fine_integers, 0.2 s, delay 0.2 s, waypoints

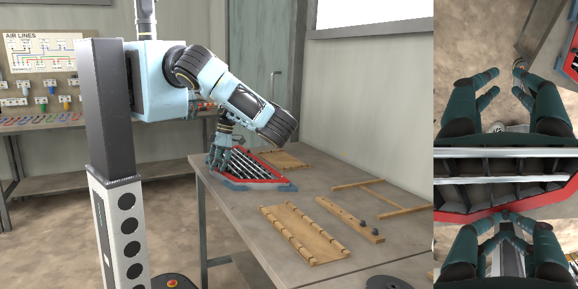R 252 -85 52, -27 2 -96, -34 -94 8, 7, tips 18 -11 130, 19 12 131, -19 4 131, -19 -7 131. L 398 322 163, 0 0 -100, 0 -100 0, 20, tips 19 18 131, 19 -18 131, -19 -18 131, -19 18 131. Base. Camera -405 -937 467, 59 76 -29, 79 -62 -2
25196,-8540,5195,30326,-5478,-4230,663,1846,-1118,12994,1857,1165,13072,-1857,411,13063,-1857,-671,13063,39822,32246,16284,31398,-6,-44,2031,1850,1846,13120,1857,-1804,13103,-1857,-1828,13130,-1857,1838,13116,0,0,0

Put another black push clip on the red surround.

25221,-8527,5223,30396,-5488,-4169,2174,1846,-2028,13031,1857,2038,13035,-1857,1767,13034,-1857,-1803,13028,39831,32179,16314,31465,-116,-82,2038,1849,1874,13135,1857,-1958,13138,-1857,-1917,13156,-1857,1888,13098,-11,-12,-9
